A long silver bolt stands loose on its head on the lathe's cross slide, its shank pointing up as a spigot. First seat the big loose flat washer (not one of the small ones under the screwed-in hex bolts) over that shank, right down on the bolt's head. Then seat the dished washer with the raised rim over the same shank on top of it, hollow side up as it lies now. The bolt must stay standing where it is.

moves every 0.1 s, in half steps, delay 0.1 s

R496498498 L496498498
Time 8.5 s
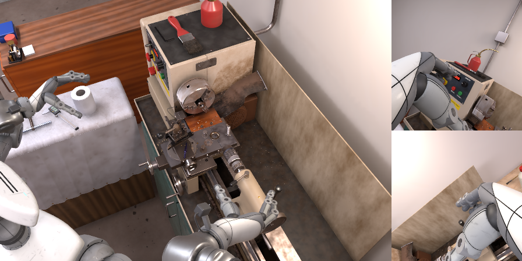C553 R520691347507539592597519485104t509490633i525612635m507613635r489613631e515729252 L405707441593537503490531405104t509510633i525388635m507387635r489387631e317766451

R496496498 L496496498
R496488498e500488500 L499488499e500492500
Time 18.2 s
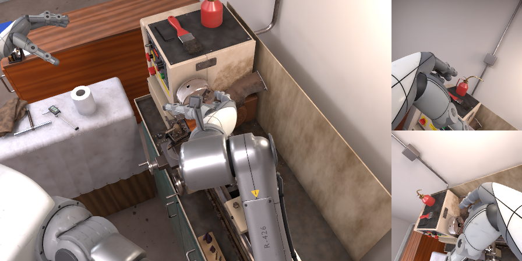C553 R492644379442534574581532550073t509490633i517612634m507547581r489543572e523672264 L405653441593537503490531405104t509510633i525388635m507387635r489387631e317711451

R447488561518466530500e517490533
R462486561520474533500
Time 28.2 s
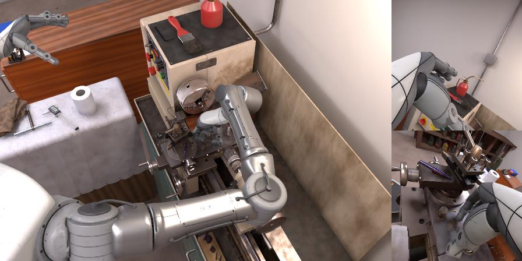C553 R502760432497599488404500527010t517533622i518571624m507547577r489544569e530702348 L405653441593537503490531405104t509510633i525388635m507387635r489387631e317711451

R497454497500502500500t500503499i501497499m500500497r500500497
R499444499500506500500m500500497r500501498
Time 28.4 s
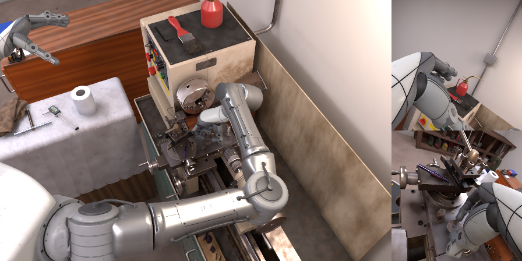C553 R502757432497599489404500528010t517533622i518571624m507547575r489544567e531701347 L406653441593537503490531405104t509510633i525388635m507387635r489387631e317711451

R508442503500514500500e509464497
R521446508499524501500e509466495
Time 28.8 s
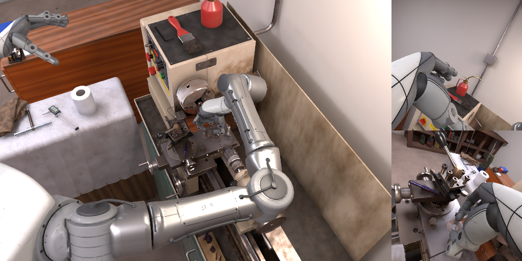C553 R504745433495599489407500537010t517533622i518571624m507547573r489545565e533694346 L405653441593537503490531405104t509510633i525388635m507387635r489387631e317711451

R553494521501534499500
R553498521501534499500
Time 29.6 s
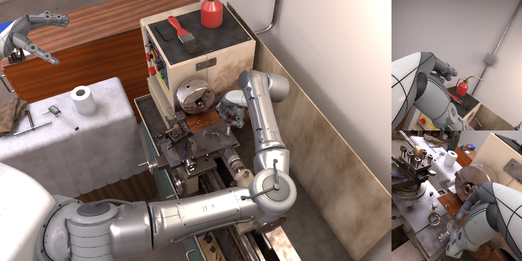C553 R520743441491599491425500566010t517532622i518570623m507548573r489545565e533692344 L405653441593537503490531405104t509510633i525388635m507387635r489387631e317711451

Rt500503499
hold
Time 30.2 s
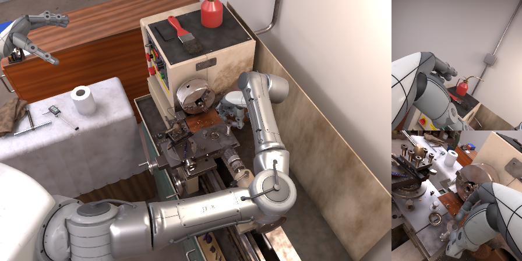C553 R520745440492599491425500566010t517532623i518570624m507548573r489545565e533693344 L405653441593537503490531405104t509510633i525388635m507387635r489387631e317711451

R499518499
R499514499
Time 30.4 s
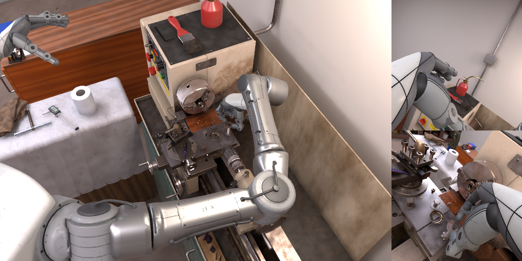C553 R520747440492599491424500566010t517532623i518570624m507548573r489545565e533694344 L405653441593537503490531405104t509510633i525388635m507387635r489387631e317711451

R496512498
R496514498
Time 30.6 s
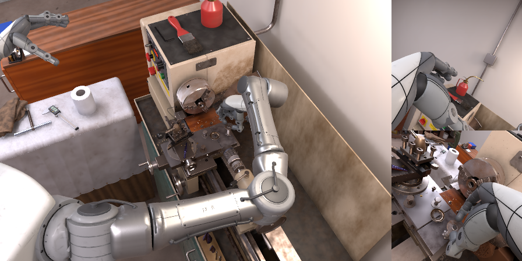C553 R520749440492599490425500566010t517532623i518570624m507548573r489545565e533695344 L405653441593537503490531405104t509510633i525388635m507387635r489387631e317711451

R497518497
R499524499
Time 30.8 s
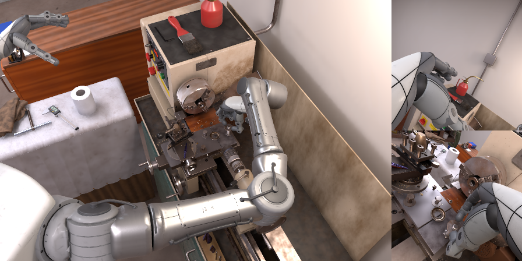C553 R520751440492599491425500566010t517532623i518570624m507548573r489545565e533696345 L405653441593537503490531405104t509510633i525388635m507387635r489387631e317711451

R497528500
R497528497
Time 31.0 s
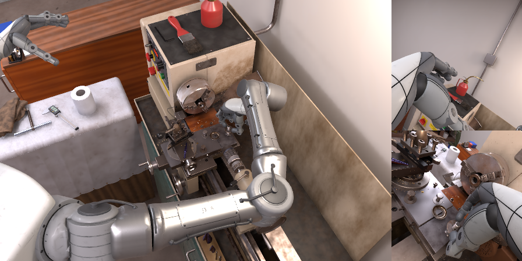C553 R520754440492599491425500566010t517532623i518570624m507548573r489545565e532697345 L405653441593537503490531405104t509510633i525388635m507387635r489387631e317711451

R497522497
R497514497
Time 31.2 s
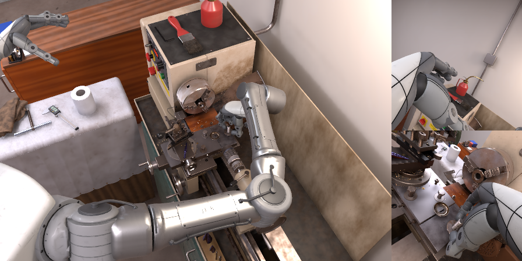C553 R520757440492599490425500566010t517532623i518570624m507548573r489545565e532699345 L405653441593537503490531405104t509510633i525388635m507387635r489387631e317711451

R497506497t500502499i501498499
Rt500499500i500499500
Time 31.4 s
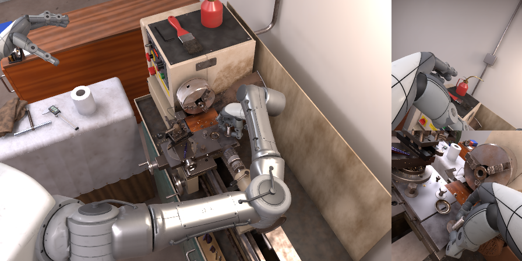C553 R520759440492599491425500566010t517532623i518570624m507548573r489545565e532700345 L405653441593537503490531405104t509510633i525388635m507387635r489387631e317711451

R497500500i500501500
Rt500499500
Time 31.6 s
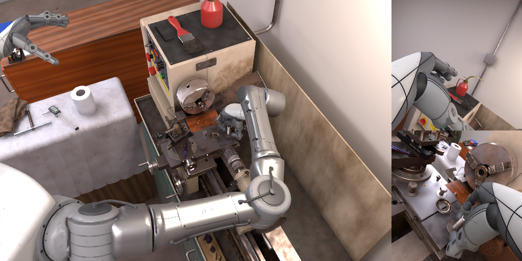C553 R520759440492599491425500566011t517532622i518570624m507548573r489545565e532700345 L405653441593537503490531405104t509510633i525388635m507387635r489387631e317711451

Rt500499500i500502500
Rt500498500i500502500
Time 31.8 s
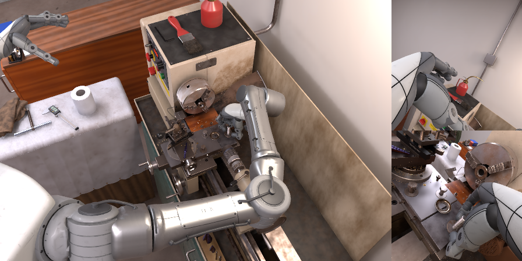C553 R520759440492599491425500566012t516531622i518571624m507548573r489545565e531700345 L405653441593537503490531405104t509510633i525388635m507387635r489387631e317711451

Rt499494500i499505500
Rt499492500i499508500m500500503r500499503
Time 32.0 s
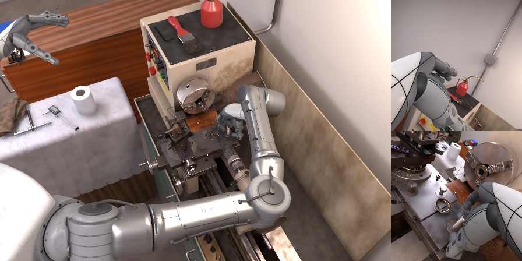C553 R520760440492599491425500566014t516530622i518572624m507548573r489545565e531700345 L405653441593537503490531405104t509510633i525388635m507387635r489387631e317711451

Rt499492500i499507500m500499505r500499505
Rm500499505
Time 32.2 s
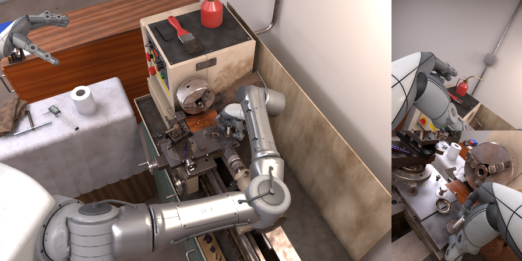C553 R520760440492599491425500566022t515525622i517578624m507548575r489544567e531700345 L405653441593537503490531405104t509510633i525388635m507387635r489387631e317711451

Rr500500503
Rm500500502
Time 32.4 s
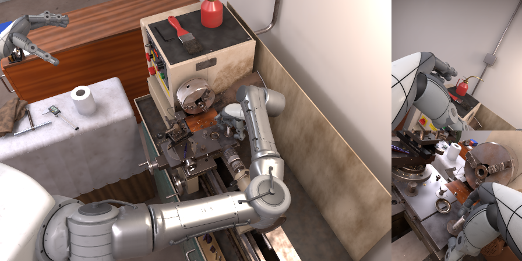C553 R520760440492599491425500566026t515521622i517580624m507547579r489544570e531700345 L405653441593537503490531405104t509510633i525388635m507387635r489387631e317711451

Rr500500501
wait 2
R497478497
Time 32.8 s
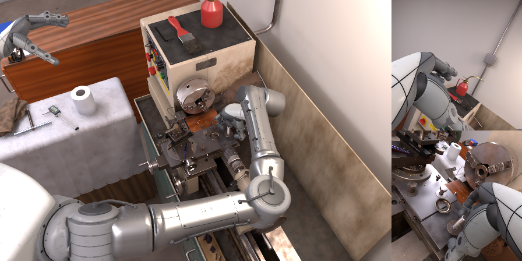C553 R520760440492599491425500566026t515521622i517580624m507547580r489544571e531700345 L405653441593537503490531405104t509510633i525388635m507387635r489387631e317711451

R497456497e504478504
R494440497501504499500e509468497
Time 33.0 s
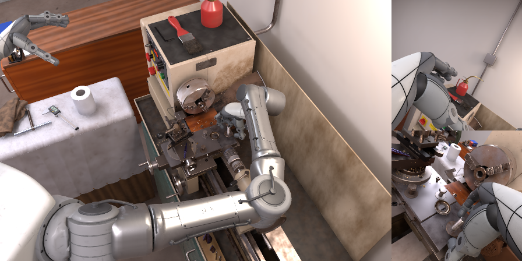C553 R520757440492599491425500566026t515521622i517580624m507547580r489544571e532700345 L406653441593537503490531405104t509510633i525388635m507387635r489387631e317711451

R492438497502510496500e509470489
R479454495503520494500e511476473
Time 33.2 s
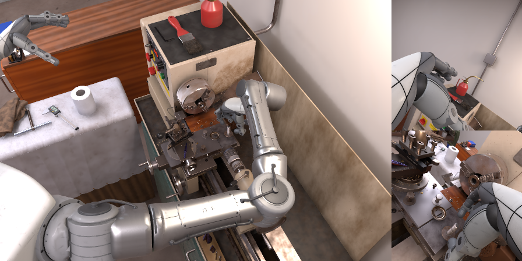C553 R519750440492599491426500567026t515521622i517580624m507547580r489544571e533696344 L405653441593537503490531405104t509510633i525388635m507387635r489387631e317711451

R468470492506532492500
R459486489506536492500
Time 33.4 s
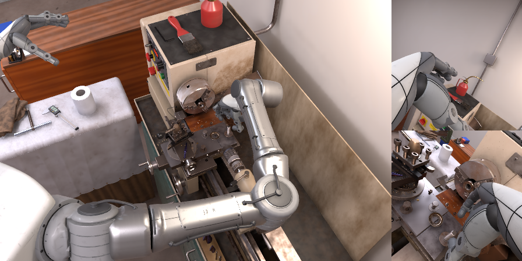C553 R517746440495600493433501574026t515521622i517580624m507547580r489544571e534693341 L405653441593537503490531405104t509510633i525388635m507387635r489387631e317711451

R456494489507534493500
R458498490507530493500
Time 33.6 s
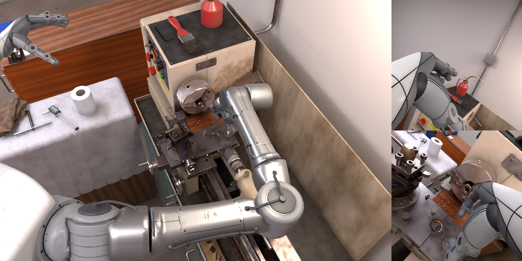C553 R513745439497600496443502582026t515521622i517580624m507547580r489544571e536691335 L405653441593537503490531405104t509510633i525388635m507387635r489387631e317711451

R462498492506524495500
R476498495
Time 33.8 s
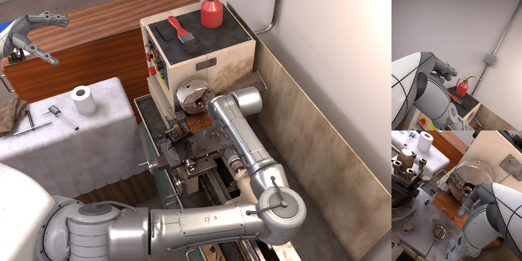C553 R509745438500600498452501588026t515521622i517580624m507547580r489544571e536690332 L405653441593537503490531405104t509510633i525388635m507387635r489387631e317711451

R490500495503504500500
hold
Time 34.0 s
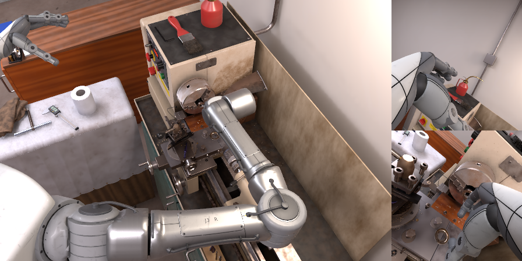C553 R507745438500600499455501589026t515521622i517580624m507547580r489544571e537690330 L405653441593537503490531405104t509510633i525388635m507387635r489387631e317711451

R499498499
R499500499
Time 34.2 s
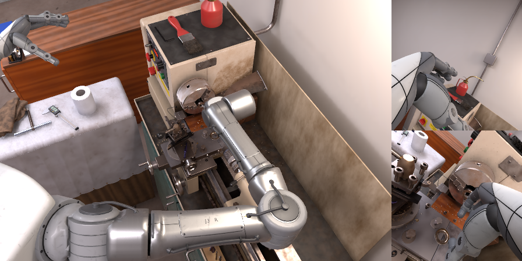C553 R507745438500600500456500590026t515521622i517580624m507547580r489544571e537691330 L405653441593537503490531405104t509510633i525388635m507387635r489387631e317711451

R499516499
R501534499
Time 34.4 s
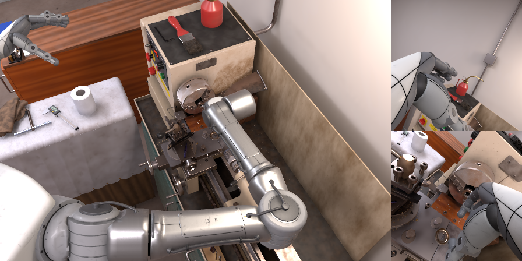C553 R507746438500600500456500590026t515521622i517580624m507547580r489544571e537691330 L405653441593537503490531405104t509510633i525388635m507387635r489387631e317711451

R501544499
R499546499
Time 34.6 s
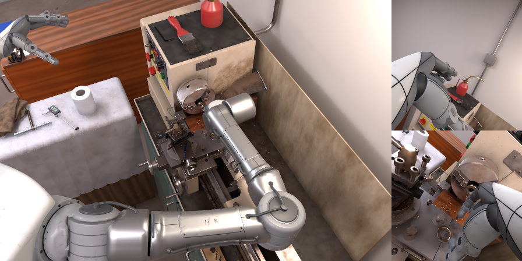C553 R508750438500600500456500590026t515521622i517580624m507547580r489544571e536693330 L405653441593537503490531405104t509510633i525388635m507387635r489387631e317711451

R497542497
R497534497
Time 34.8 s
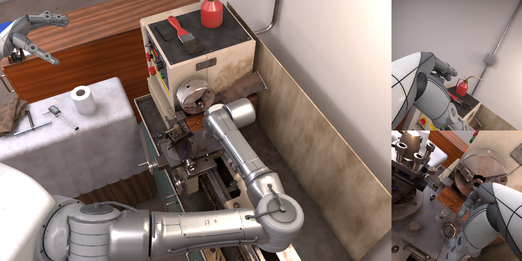C553 R508755438500600500456500590026t515521622i517580624m507547580r489544571e536695330 L405653441593537503490531405104t509510633i525388635m507387635r489387631e317711451

R497524497
R497516497
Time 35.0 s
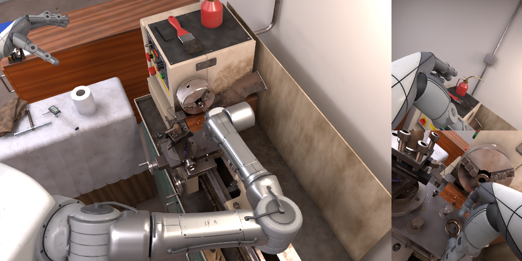C553 R508759438500600500456500590026t515521622i517580624m507547580r489544571e535698330 L405653441593537503490531405104t509510633i525388635m507387635r489387631e317711451

hold
hold
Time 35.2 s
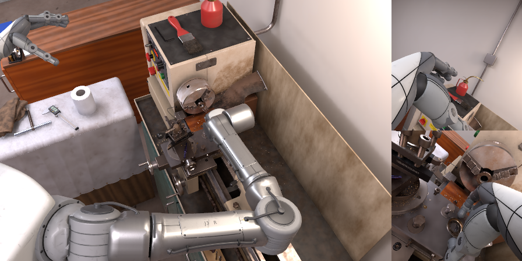C553 R508760438500600500456500590026t515521622i517580623m507547580r489544571e535699330 L405653441593537503490531405104t509510633i525388635m507387635r489387631e317711451

Rt500502500i500499500
Rt501505500i501495500
hold
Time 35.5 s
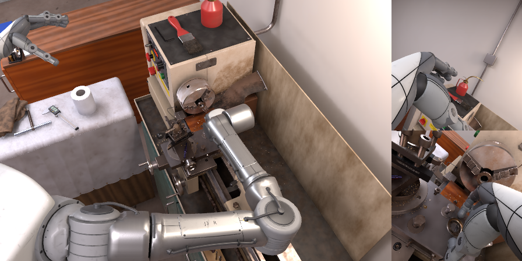C553 R508760438500600500456500590026t515521622i517580623m507547580r489544571e535699330 L405653441593537503490531405104t509510633i525388635m507387635r489387631e317711451

Rt501505500
Rt501504500i500501500
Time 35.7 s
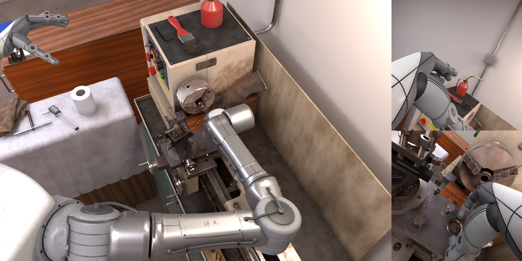C553 R508760438500600500456500590021t516525622i517577623m507547580r489544571e535699330 L405653441593537503490531405104t509510633i525388635m507387635r489387631e317711451

Rt501504500
Rt501504500
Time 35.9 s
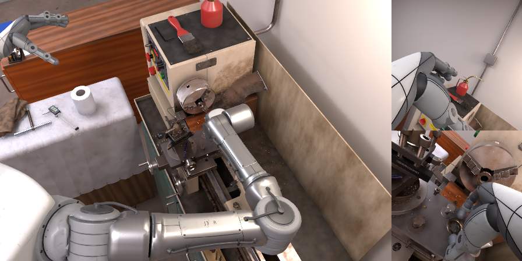C553 R508760438500600500456500590018t516527622i517577623m507547580r489544571e535699330 L405653441593537503490531405104t509510633i525388635m507387635r489387631e317711451

Rt501504500
Rt500499500
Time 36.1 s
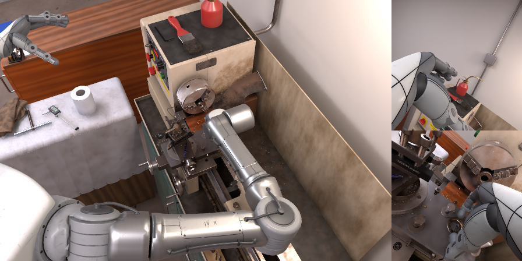C553 R508760438500600500456500590017t516529622i517578623m507547580r489544571e535699330 L405653441593537503490531405104t509510633i525388635m507387635r489387631e317711451

Rt500501500i500497500m500500499r500500499
R499494499t500503499i500495499m500500496r500500497
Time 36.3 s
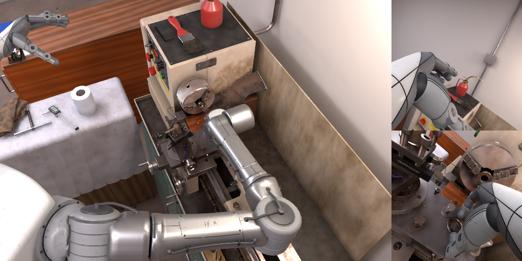C553 R508760438500600500456500590017t516530622i517578623m507547580r489544571e535699330 L405653441593537503490531405104t509510633i525388635m507387635r489387631e317711451

R499488499t500504499
R499480499t500504499m500500496r500500497
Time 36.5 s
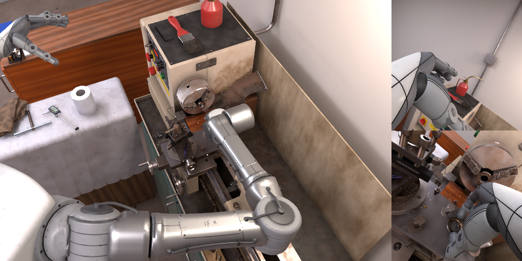C553 R508760438500600500456500590014t516531622i517575622m507547577r489544569e535699330 L405653441593537503490531405104t509510633i525388635m507387635r489387631e317711451

R497472497t500504500i500497500m500500497r500500497
R497458497m500500497r500500497
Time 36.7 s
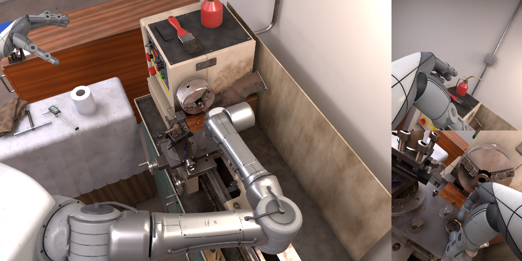C553 R508758438500600500456500590013t517532621i517575622m507547575r489544567e535698330 L405653441593537503490531405104t509510633i525388635m507387635r489387631e317711451

R499448499499500501500m500500497r500500497
R507444502496500507500t500504499i501495499m500500497r500501497
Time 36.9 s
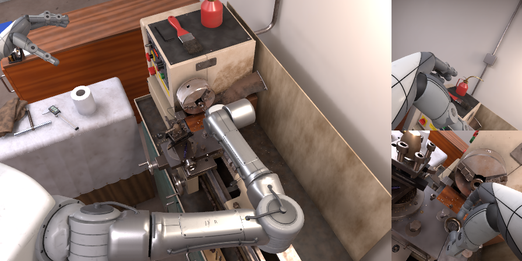C553 R508753438500600500456500590012t517533622i517574623m507547573r489544565e536696330 L405653441593537503490531405104t509510633i525388635m507387635r489387631e317711451

R520446503491500514500t500504499m500501497
R539462507490500521500t500504499i500496499
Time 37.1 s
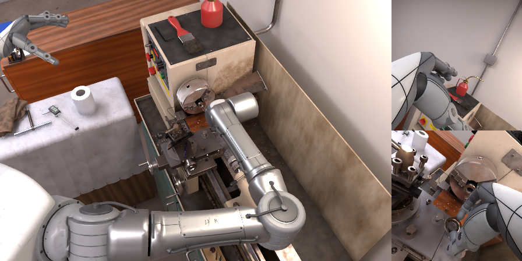C553 R509747438496600498456500590012t517533622i518574623m507547571r489544563e536693330 L405653441593537503490531405104t509510633i525388635m507387635r489387631e317711451

R552478511490500521500t500504499i500497499m500501500r500501500
R546490508491500517500t500504499i500496499
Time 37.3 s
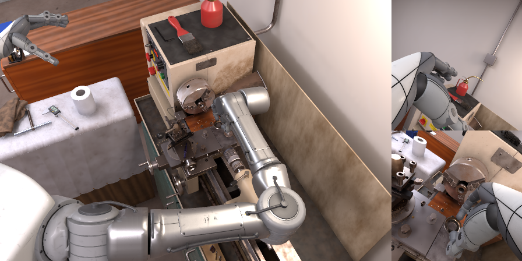C553 R514744439488599494456500590012t517533622i517574623m507548570r489545563e536691332 L405653441593537503490531405104t509510633i525388635m507387635r489387631e317711451

R535496505494500511500t500505499
R517498500t500505499i501495499r500500499
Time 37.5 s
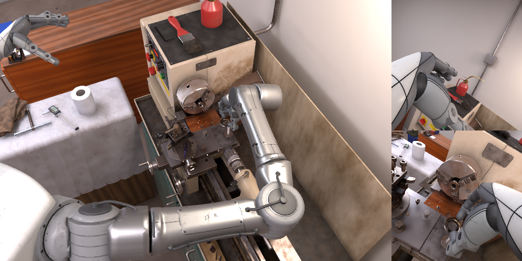C553 R518743440482598491456500590012t517533622i517574623m507548571r489545563e536691335 L406653441593537503490531405104t509510633i525388635m507387635r489387631e317711451

Rt500505499m500500499
Rt500504499
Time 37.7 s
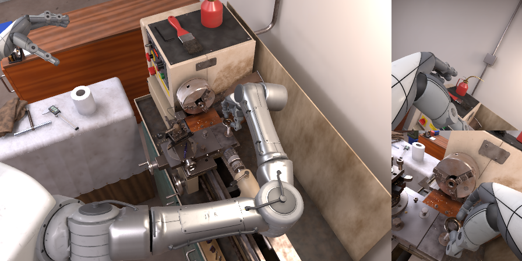C553 R520743440481598490455500590012t517533622i517574623m507548571r489545562e536691336 L406653441593537503490531405104t509510633i525388635m507387635r489387631e317711451

Rt500503499i500497499m500500501r500500501
R497500500m500499502r500500502
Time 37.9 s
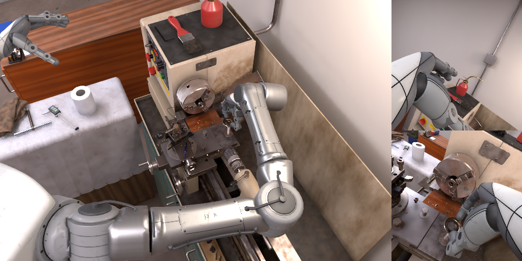C553 R520743440481598490456500590012t517533623i518574624m507548570r489545562e536691336 L405653441593537503490531405104t509510633i525388635m507387635r489387631e317711451

R503508500e498500510
R506516500m500500502r500500502
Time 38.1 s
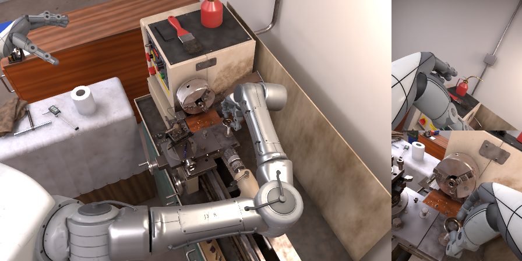C553 R520744440481598490456500590012t517533622i517574624m507548572r489545564e536691336 L405653441593537503490531405104t509510633i525388635m507387635r489387631e317711451

R504518499
R500520497
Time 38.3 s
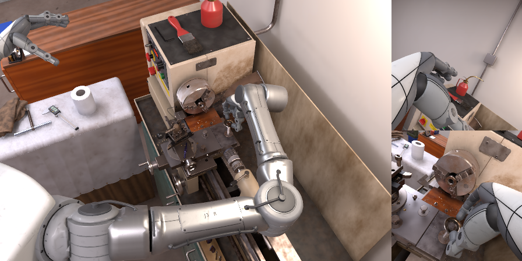C553 R521746440481598490456500590012t517533622i517574624m507548573r489545565e536691336 L405653441593537503490531405104t509510633i525388635m507387635r489387631e317711451

R497520497
R496522498
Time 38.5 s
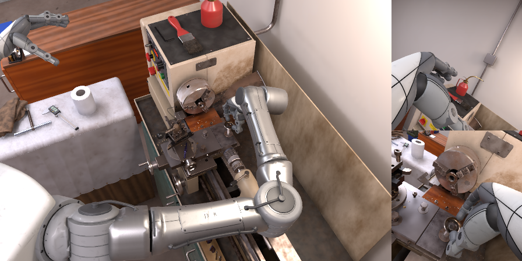C553 R521748440481598490456500590012t517533622i517574624m507548573r489545565e535692336 L405653441593537503490531405104t509510633i525388635m507387635r489387631e317711451

R497524500
R497526500
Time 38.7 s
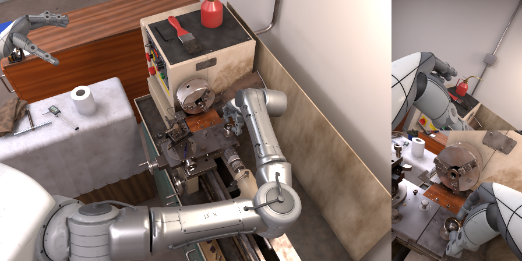C553 R521751440481598490455500590012t517533622i517574624m507548573r489545565e535694337 L405653441593537503490531405104t509510633i525388635m507387635r489387631e317711451

R497528497
R497526497
